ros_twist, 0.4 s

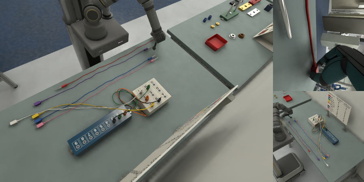R 256 398 10, -1 71 -70, -100 0 1, 3, tips 12 29 103, 13 53 105, 5 37 56. Base. Camera 804 -329 747, -33 36 -87, 62 78 10

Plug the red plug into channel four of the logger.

twist: {linear: {x: 0.001, y: 0.000, z: 0.023}, angular: {x: 0.00, y: 0.00, z: 0.00}}
gripper: {position: 0.000}
thumb: {thumb_x: 0.000, thumb_y: 0.003, thumb_z: 0.000}
index: {index_x: 0.000, index_y: 0.000, index_z: 0.000}
middle: {middle_x: 0.000, middle_y: 0.003, middle_z: -0.008}
cmd_vel: {linear: {x: 0.000, y: 0.000}, angular: {z: 0.000}}
